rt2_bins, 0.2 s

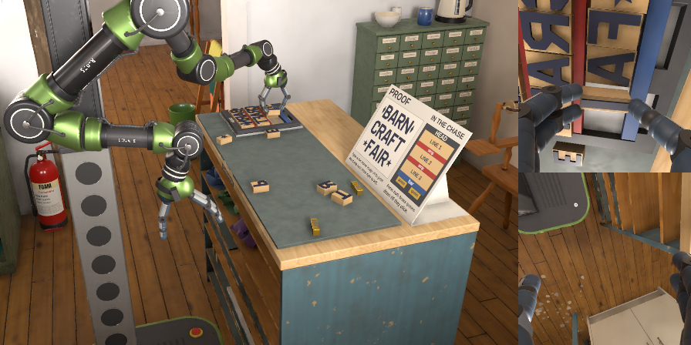R 108 -225 96, 27 -3 -96, 96 -11 27, 126, tips 0 -75 146, 12 74 147, -12 74 147. L 577 546 69, -8 -2 -100, 100 4 -8, 44, tips 0 32 145, 12 -30 146, -12 -30 146. Base. Camera -68 -1429 876, 25 85 -47, 96 -29 -1

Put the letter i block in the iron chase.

0 128 128 128 128 128 128 0 128 128 128 128 128 128 128 128 128 128 129 122 128 128 128 195 128 128 128 128 128 128 128 129 128 128 128 128
